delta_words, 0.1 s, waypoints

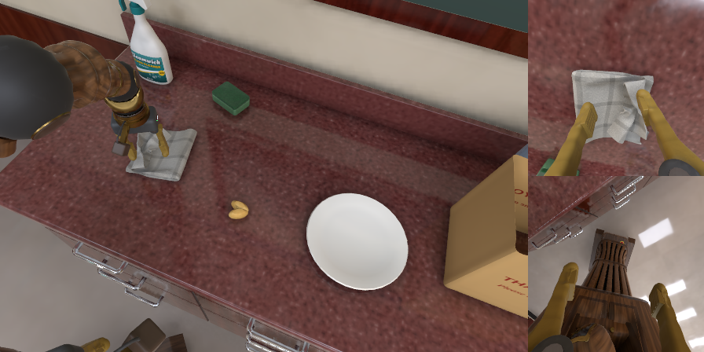R -148 431 -22, 0 100 -1, 39 -1 -92, 100. L -236 631 458, 2 100 -1, -99 2 -17, 58. Camera 1574, 5 85 53, 100 -6 0

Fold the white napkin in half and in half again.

R near 1 tipaway 0 L left 12 down 2 near 9 cw 14
